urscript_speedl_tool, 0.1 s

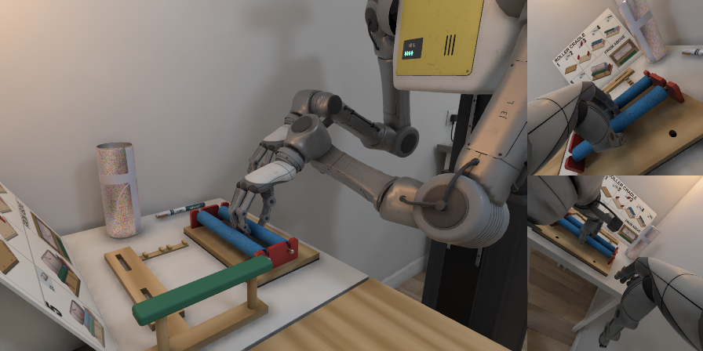R 35 270 895, -8 100 -6, -81 -10 -57, 104, tips 9 -10 133, 25 112 135, 7 113 135, -11 113 131. L -26 305 661, -15 98 -14, 80 20 57, 34, tips 14 -26 134, 25 -76 136, 6 -75 135, -11 -76 131. Base. Camera 351, 0 28 96, 100 -1 0

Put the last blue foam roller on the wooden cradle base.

speedl(in_tool([0.000, 0.000, 0.000, 0.00, 0.00, 0.00]), a=5) # right
rq_move(0) # right
set_thumb([0.000, 0.000, 0.000]) # right
set_index([0.000, 0.000, 0.000]) # right
set_middle([0.000, 0.000, 0.000]) # right
set_ring([0.000, 0.000, 0.000]) # right
speedl(in_tool([0.000, 0.000, 0.000, 0.00, 0.00, 0.00]), a=5) # left
rq_move(169) # left
set_thumb([0.000, 0.000, 0.000]) # left
set_index([0.000, 0.000, 0.000]) # left
set_middle([0.000, 0.000, 0.000]) # left
set_ring([0.000, 0.000, 0.000]) # left
set_base([0.000, 0.000, 0.00])
